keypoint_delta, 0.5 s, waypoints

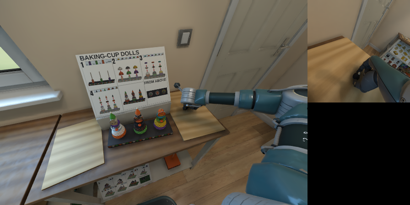R 218 496 477, -13 97 21, 84 0 54, 10, tips 15 29 124, 16 63 126, 7 44 70, -10 40 62, -21 39 55. Base. Head -14 43. Camera 1281, 0 69 73, 100 0 0

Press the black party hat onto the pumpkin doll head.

R500490500508500505492500495t501505499i501495499m500500496r500501497l500500500 B500501500 E501500
